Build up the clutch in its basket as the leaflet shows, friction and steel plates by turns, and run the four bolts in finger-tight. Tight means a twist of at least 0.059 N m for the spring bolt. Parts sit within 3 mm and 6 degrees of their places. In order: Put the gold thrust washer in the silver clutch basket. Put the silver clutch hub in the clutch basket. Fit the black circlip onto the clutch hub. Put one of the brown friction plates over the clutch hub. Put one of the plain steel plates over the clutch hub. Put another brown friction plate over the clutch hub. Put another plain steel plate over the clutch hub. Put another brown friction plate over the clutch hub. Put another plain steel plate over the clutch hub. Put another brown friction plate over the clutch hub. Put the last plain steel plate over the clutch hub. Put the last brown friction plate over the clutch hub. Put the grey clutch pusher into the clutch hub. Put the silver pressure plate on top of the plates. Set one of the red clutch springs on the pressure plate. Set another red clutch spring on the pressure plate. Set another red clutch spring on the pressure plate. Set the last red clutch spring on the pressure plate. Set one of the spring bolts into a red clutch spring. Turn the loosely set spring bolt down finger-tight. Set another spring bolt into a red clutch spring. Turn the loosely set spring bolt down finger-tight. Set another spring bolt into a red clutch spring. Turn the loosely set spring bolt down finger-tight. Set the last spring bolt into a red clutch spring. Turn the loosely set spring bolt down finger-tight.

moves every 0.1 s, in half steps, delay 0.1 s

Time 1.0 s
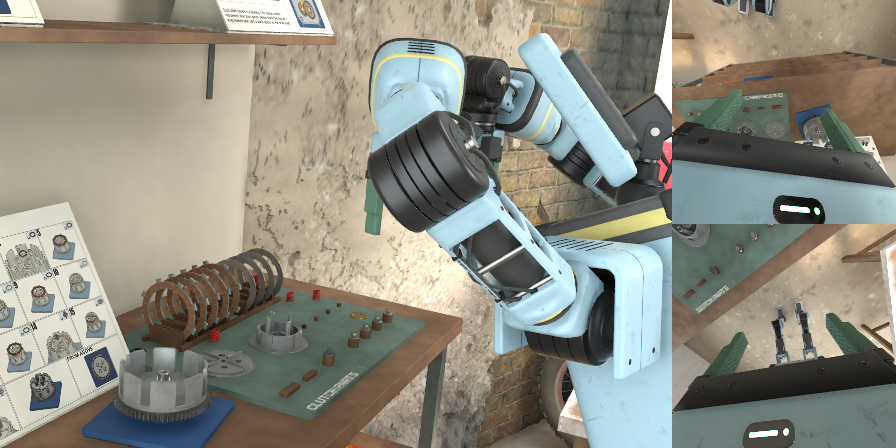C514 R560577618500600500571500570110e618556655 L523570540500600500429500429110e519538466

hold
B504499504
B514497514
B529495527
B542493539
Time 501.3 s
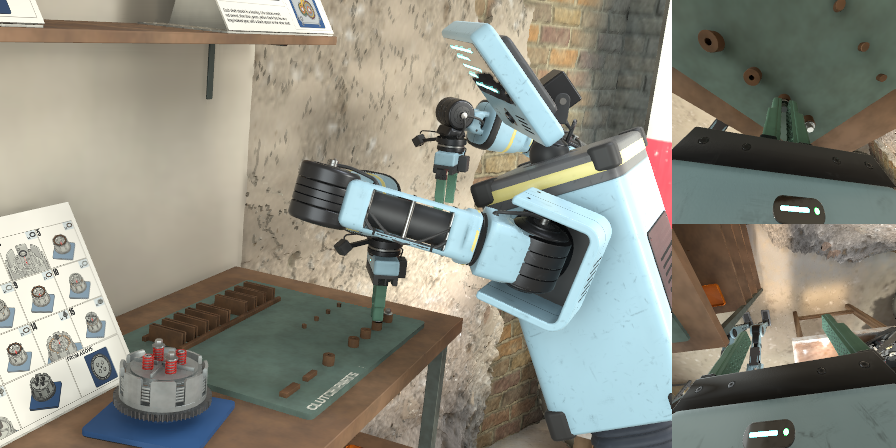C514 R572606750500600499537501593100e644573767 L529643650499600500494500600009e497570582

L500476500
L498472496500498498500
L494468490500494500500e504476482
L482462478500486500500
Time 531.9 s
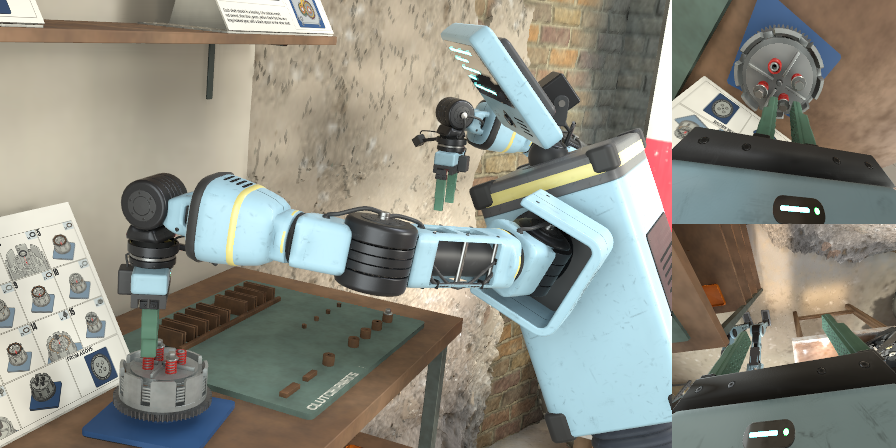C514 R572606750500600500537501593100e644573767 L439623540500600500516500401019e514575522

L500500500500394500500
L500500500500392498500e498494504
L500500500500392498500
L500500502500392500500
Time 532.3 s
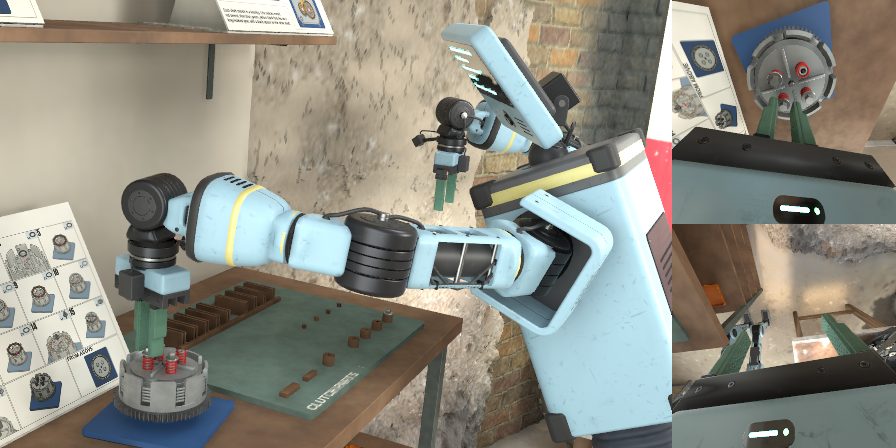C514 R572606750500600500537501593100e644573767 L439623540500600500580500439019e513575522

L500502500500392500500
L500500500500394500500
L500500500500394500500
L500500500500392500500e502494500
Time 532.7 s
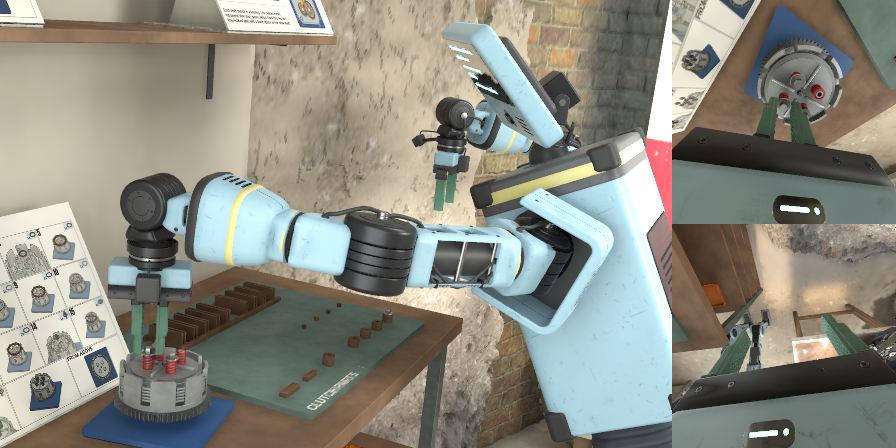C514 R572606750500600499537501593100e644573767 L439623540500600501599500515019e513575522

L500500498500392500500
L500500500500392500500
L500502500498392500500
L500500500498392500500
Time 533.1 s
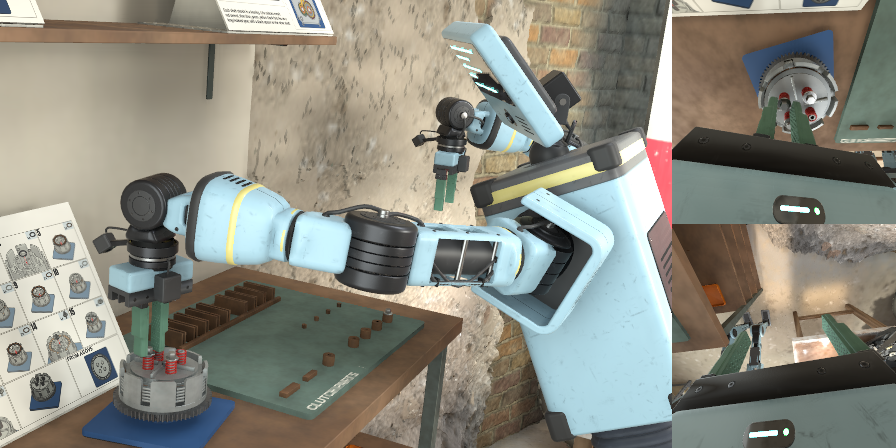C514 R572606750500600499537501593100e644572767 L439623540500600501558500582019e513575522

L500500500500392500500e500494502
L500500500500392500500
L500498500500392500500
L500500500500392500500
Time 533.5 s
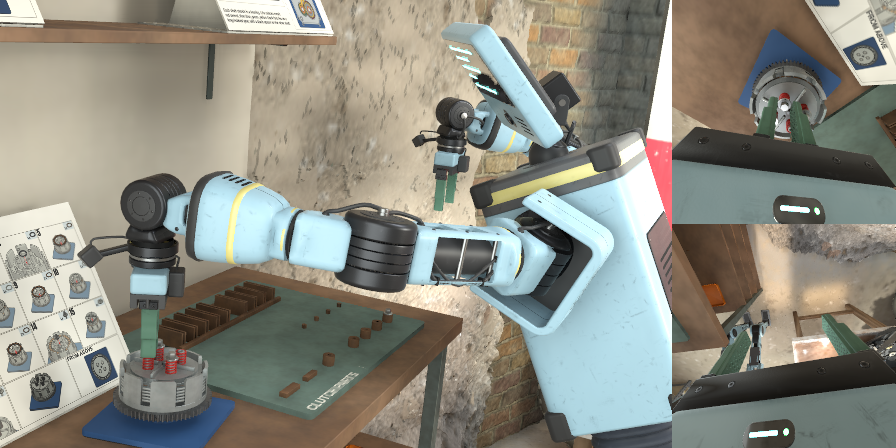C514 R572606750500600500537501593100e644573767 L439623540500600500481500598019e513574522

L500502498500392500500
L500500500500394500500
L500500500500394500500e502494500
L500500500500392500500
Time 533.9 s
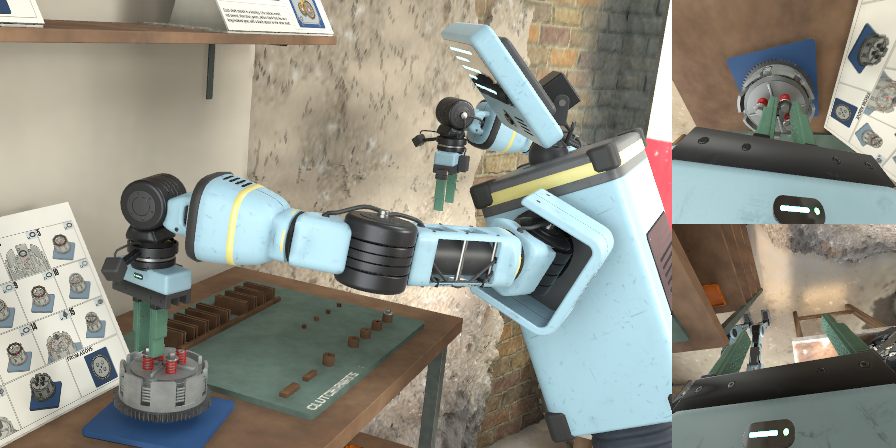C514 R572606750500600500537501593100e644573767 L439623540500600500416500554019e513575522

L500500500500392500500
L500500500500396500500
L500500500500416500500
L500500500500440500500
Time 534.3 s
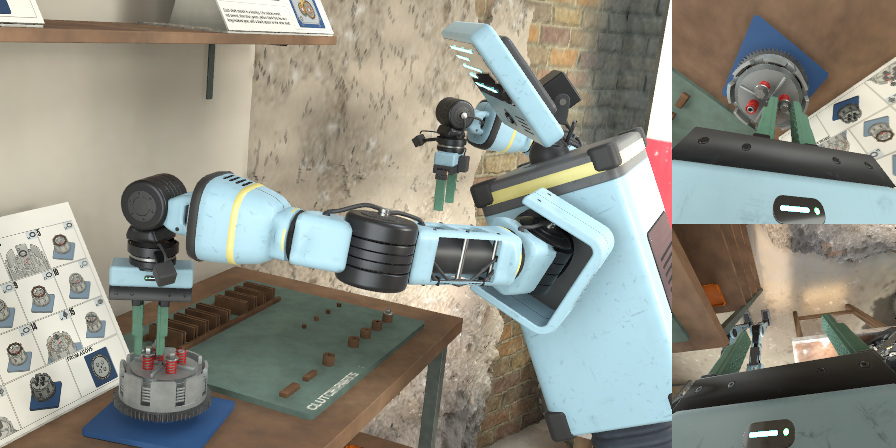C514 R572606750500600499537501593100e644572767 L439623540500600500401500487019e514574522

L500500500500466500500
hold
hold
hold
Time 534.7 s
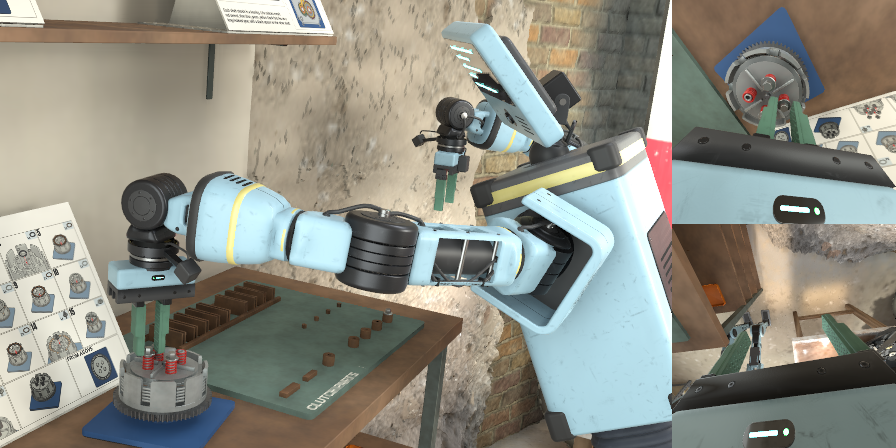C514 R572606750500600500537501593100e644572767 L439623540500600500413500450019e514574522

L500500500500500498481
hold
hold
hold
